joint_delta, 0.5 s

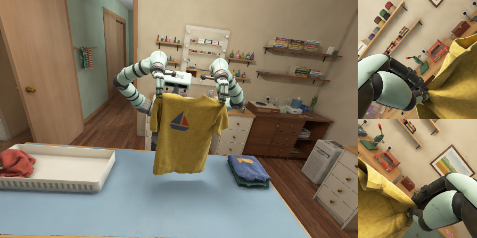R joints 142 56 -76 78 105 -97 83, 597 -103 1326, 43 1 -90, 90 1 43, 0, tips 14 38 102, 19 47 105, 7 45 104. L joints 128 60 -53 82 102 -113 84, 589 164 1325, 43 1 -90, -90 -2 -43, 0, tips 14 -36 103, 19 -46 106, 5 -42 103. Torso joints 163. Base. Camera 1236 -79 1514, -91 10 -41, 6 99 11

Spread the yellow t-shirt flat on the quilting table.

R420447511411307662420500t504531479i497476486m498490494 L421450518426272697377500t505465476i496527484m499509494 B500500500
